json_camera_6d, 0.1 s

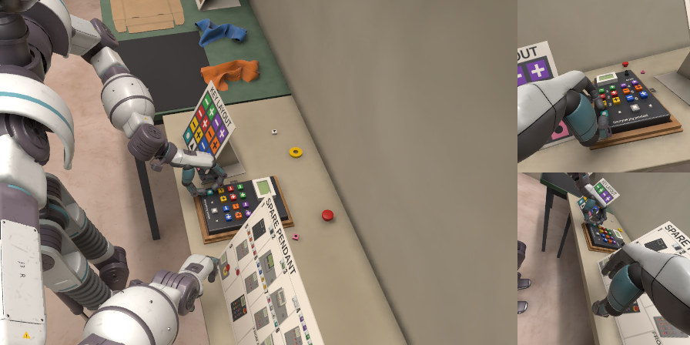R -153 298 1370, 1 63 78, 37 -73 58, 70, tips 21 13 153, 30 103 155, 6 104 155. L -147 58 1655, 28 81 51, -91 39 -13, 7, tips 24 -37 134, 27 -74 136, 9 -56 79. Base. Camera 2094, 1 -67 -74
{"right": {"position": [-0.153, 0.298, 1.370], "rotation": [-0.930, -0.281, 0.238, 0.368, -0.726, 0.581], "gripper": 0.070, "thumb": [0.021, 0.013, 0.153], "index": [0.030, 0.103, 0.155], "middle": [0.006, 0.104, 0.155]}, "left": {"position": [-0.147, 0.058, 1.655], "rotation": [0.307, 0.430, -0.849, -0.911, 0.392, -0.130], "gripper": 0.007, "thumb": [0.024, -0.037, 0.134], "index": [0.027, -0.074, 0.136], "middle": [0.009, -0.056, 0.079]}, "base": [0.000, 0.000, 0.000]}

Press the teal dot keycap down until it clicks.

{"right": {"position": [-0.153, 0.298, 1.370], "rotation": [-0.930, -0.281, 0.238, 0.368, -0.726, 0.581], "gripper": 0.070, "thumb": [0.021, 0.013, 0.153], "index": [0.030, 0.103, 0.155], "middle": [0.006, 0.104, 0.155]}, "left": {"position": [-0.145, 0.050, 1.649], "rotation": [0.312, 0.460, -0.831, -0.914, 0.386, -0.129], "gripper": 0.013, "thumb": [0.024, -0.035, 0.134], "index": [0.026, -0.080, 0.136], "middle": [0.009, -0.054, 0.088]}, "base": [0.000, 0.000, 0.000]}
